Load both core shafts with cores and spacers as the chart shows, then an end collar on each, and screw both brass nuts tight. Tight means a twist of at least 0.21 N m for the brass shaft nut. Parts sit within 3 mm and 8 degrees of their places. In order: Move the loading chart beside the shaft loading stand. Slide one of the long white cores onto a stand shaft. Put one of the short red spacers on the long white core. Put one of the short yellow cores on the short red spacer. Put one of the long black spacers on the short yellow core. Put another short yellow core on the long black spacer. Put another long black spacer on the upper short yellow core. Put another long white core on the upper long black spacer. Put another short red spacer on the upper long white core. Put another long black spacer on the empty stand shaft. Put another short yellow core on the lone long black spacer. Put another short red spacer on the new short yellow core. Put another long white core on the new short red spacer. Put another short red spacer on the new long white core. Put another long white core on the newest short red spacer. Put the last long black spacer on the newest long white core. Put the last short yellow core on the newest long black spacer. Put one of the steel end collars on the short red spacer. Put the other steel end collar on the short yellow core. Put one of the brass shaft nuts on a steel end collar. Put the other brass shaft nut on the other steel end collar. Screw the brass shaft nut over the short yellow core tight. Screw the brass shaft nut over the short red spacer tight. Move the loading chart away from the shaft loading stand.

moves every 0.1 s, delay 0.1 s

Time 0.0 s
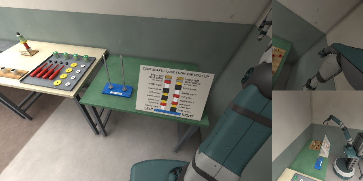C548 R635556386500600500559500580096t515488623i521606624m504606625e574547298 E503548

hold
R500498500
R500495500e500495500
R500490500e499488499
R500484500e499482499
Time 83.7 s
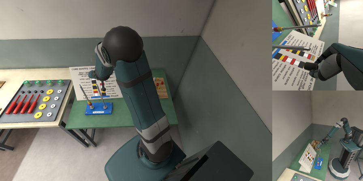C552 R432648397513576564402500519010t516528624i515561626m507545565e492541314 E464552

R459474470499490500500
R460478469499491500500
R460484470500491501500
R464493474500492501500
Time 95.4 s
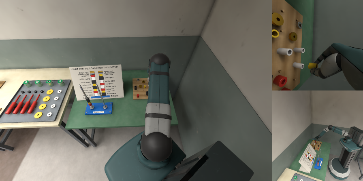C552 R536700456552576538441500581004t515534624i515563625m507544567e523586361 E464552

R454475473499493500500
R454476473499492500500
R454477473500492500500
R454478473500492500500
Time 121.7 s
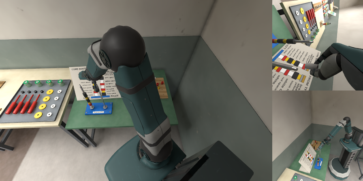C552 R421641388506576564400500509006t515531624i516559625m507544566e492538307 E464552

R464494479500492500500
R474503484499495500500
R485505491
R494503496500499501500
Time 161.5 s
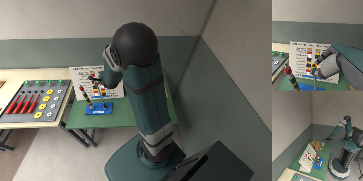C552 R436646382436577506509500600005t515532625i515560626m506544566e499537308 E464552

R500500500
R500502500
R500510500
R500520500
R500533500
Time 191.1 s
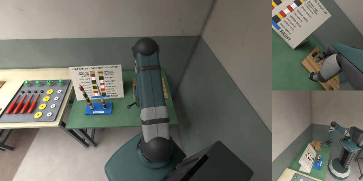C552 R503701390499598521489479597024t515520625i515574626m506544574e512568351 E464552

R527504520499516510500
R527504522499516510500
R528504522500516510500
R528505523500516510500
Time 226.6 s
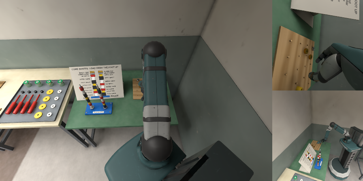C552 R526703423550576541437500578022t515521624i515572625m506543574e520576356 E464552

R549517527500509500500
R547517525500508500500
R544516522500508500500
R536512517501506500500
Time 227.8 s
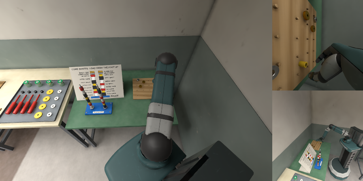C552 R553714437556577532451500587022t515521624i515572625m506543574e533591361 E464552

R500523501
R500522500
R499513500
hold
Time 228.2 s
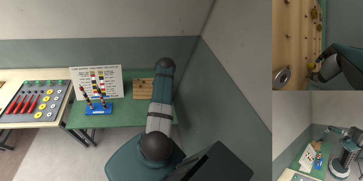C552 R553723437556577532451500587022t515521624i515572625m506543574e534598363 E464552

hold
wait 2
Rt501504500i500495500
hold
Rt500504500i500495500
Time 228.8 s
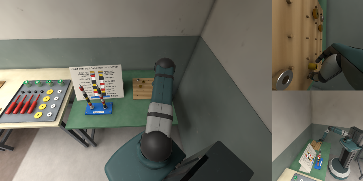C552 R552722437556577532451500587017t515524624i515569626m506543574e534598363 E464552

Rt500503500i500495500
Rt500503500i500495500
Rt500503500i500494500
Rt500503500i500494500
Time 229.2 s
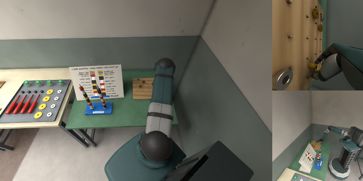C552 R552722437556577532451500587011t515527624i515563626m506543574e534598363 E464552

Rt500503500i501494500
Rt500504500i501494500
Rt500499500i501497500
Rt500503499i500495498m500500499
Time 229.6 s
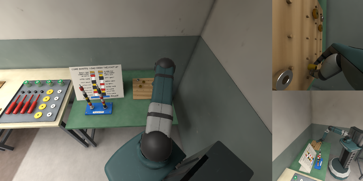C552 R552722437556576532451500587007t515529624i516559626m506543574e534598363 E464552

Rt501506498i501494497m500500497
R500498500t501508498i501494498
R500488500m500500497
R497477498500499500500m500500497
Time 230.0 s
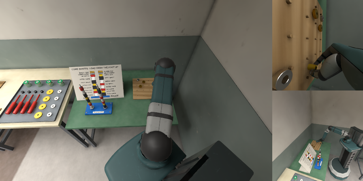C552 R552720437556576532451500587006t515529624i516558626m506544571e534597363 E464552

R488467494500498500500m500500497
R479461489500496500500
R470462485500495500500m500500497
R464466482500494500500
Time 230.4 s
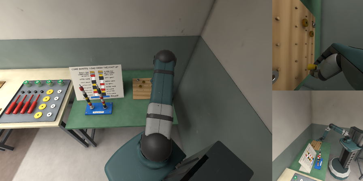C552 R544706433555576535446500584006t515530624i516558626m507544568e529581358 E464552

R461470481499493500500
R459471480499492500500m500501498
R457472479500492500500
R457472479500492500500
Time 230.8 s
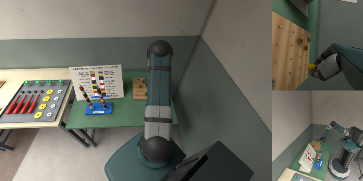C552 R527693424551576541437500578007t515530624i516558626m507545566e520568352 E464552

R457473480499491500500
R456473479499491500500
R456474479500491500500
R456474479500490500500
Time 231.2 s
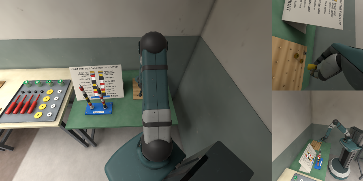C552 R509681416545576547428500569007t515530624i516558626m507545565e512556342 E464552

R456474480500490500500
R455473480499490501500
R456473479499490501500
R456473479500489500500
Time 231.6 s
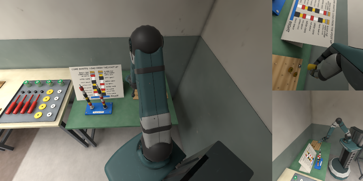C552 R492670407538576552419500558007t515530624i516558626m507545565e506547330 E464552

R456473479500489500500
R456472479500489500500
R455472479499489501500
R455472479499489501500
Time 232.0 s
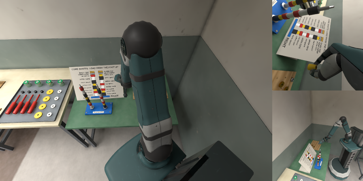C552 R474658399529576558410500545007t515530624i516558626m507545565e503540317 E464552

R455472480500489500500
R454473480500489500500
R454474479500489501500
R453476478500489501500
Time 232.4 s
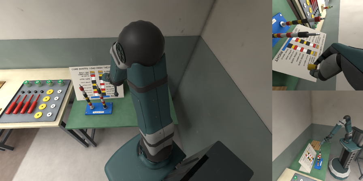C552 R455647390520576562405500530007t515530624i516558626m507545565e502535306 E464552

R454480478499489500500
R456486480499489500500
R464495483500491500500
R474503487500494501500
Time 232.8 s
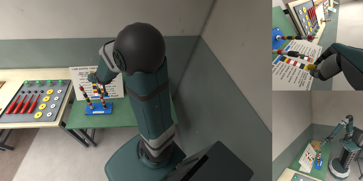C552 R439641382511576564401501516007t515530624i516558626m507545565e501534301 E464552

R485504493
hold
hold
R499500499
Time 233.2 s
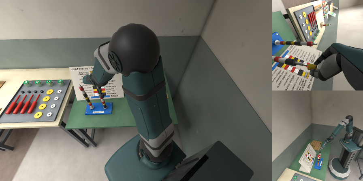C552 R435642381509576564401500513007t515530624i516558626m507545565e499535302 E464552

hold
hold
R500501500
R499502500
R498503500500499500500
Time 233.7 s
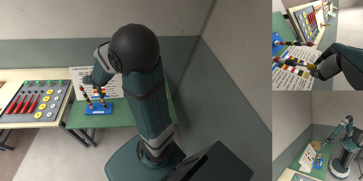C552 R435643380508576564401500513007t515530624i516558626m507545565e499535302 E464552

R498504500
R498505500
R499505500
R500504500
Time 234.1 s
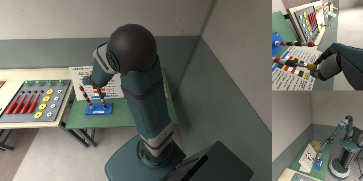C552 R434644380508576564401500513007t515530624i516558626m507545565e498536303 E464552

R500504500
R500503500t502506499
hold
hold
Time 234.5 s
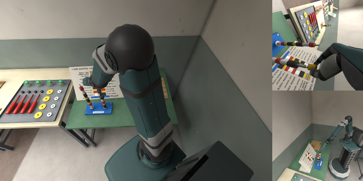C552 R434646380508576564401500513007t516530624i516558626m507545565e497536304 E464552

hold
R501511500
R501523500
R501528500
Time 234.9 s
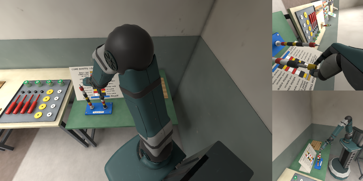C552 R434649380508576564401500513007t517530624i516558626m507545565e494538307 E464552

R501525499
R501515498
hold
R501501499
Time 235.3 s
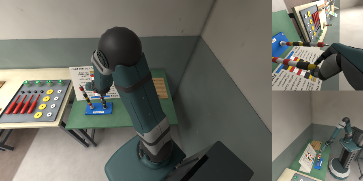C552 R434657380508576564401500513007t516530624i516558626m507545565e491540311 E464552

hold
Rt501504499i501494498
Rt500501500i500498500
R500499499t500499500i500501500
Rt500497500i500503500
R500497500t501495500i500505499
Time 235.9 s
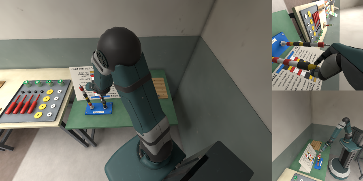C552 R434657380508576564401500513008t516529624i516560626m507545565e491540311 E464552

R501489501500500500500t500485500i499518499m500499503
R504481503500501500500t499490500i499515499m500499504
R512481508499504500500t499494500m500500503
R522487516498508501500i500502500m500500506
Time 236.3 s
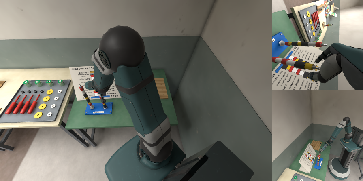C552 R435652381509576564401500514027t515518624i515575625m507544568e495538308 E464552

R531499525496512502500
R538509533495515502500
R541516536495517503500
R542519538495517503500
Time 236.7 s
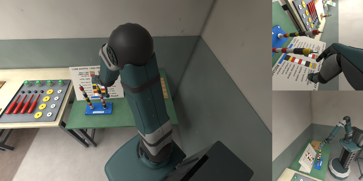C552 R448653392518581557405499532028t515517624i515576625m507544574e498539313 E464552

R541521539494517504500
R539523539494518504500
R537524539494517505500
R536525538494517505500
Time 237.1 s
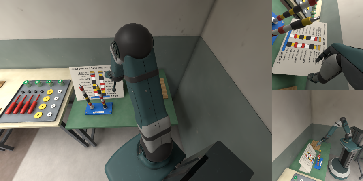C552 R464662407525586543416497554028t515517624i515576625m507544574e499545326 E464552

R536526539494517506500
R535527540495517506500
R533527540495516506500
R532528540495515506500
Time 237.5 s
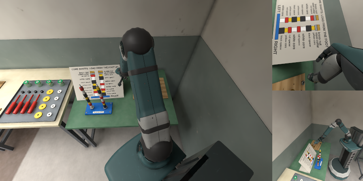C552 R478673423527592529432497573028t515517624i515576625m507544574e502555339 E464552

R531529541495515506500
R530530541496514506500
R529531540496513505500
R528532540497513505500
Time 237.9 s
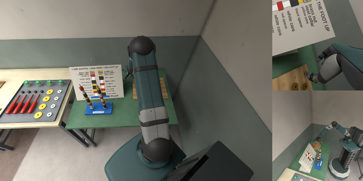C552 R490686439524596516450498586027t515517624i515576625m507544574e506570352 E464552

R525533540497512505500
R523534540497511505500
R521535538498509504500
R518536533499508503500
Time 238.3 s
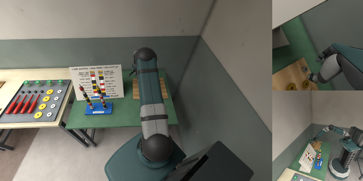C552 R500700456519598507465500594027t515517624i515576625m507544574e511591362 E464552

R511532522
R505525511501502501500
R502514504
hold
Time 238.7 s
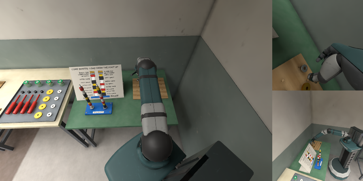C552 R504712463517598504471501596027t515517624i515576625m507544574e512605365 E464552

hold
hold
R498506501
R497513501
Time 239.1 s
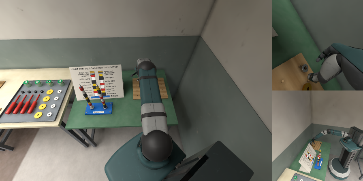C552 R504712464517598505471500596027t515517624i515576625m507544574e512606366 E464552

R498521501
R499524501
R500522500
R500518500
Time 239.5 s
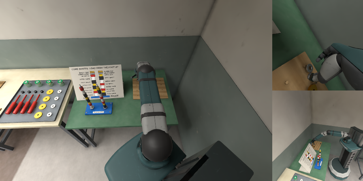C552 R504721464517598505471500596027t515517624i515576625m507544574e512615366 E464552

R500510500
hold
hold
hold
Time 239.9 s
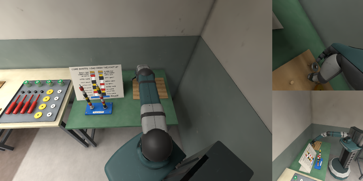C552 R504725464517598505471500596027t515517624i515576625m507544574e512617366 E464552

Rt500505500i500495500
hold
Rt500505500i500495500
Rt500504500i500495500
Rt500504500i500495500
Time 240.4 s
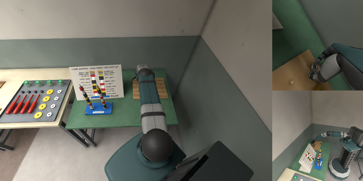C552 R504725464517598505471500596020t515522624i515571625m507544574e512617366 E464552

Rt500504500i500495500
Rt500504500i500495500
Rt500504500i500498500
Rt500502499i500497499
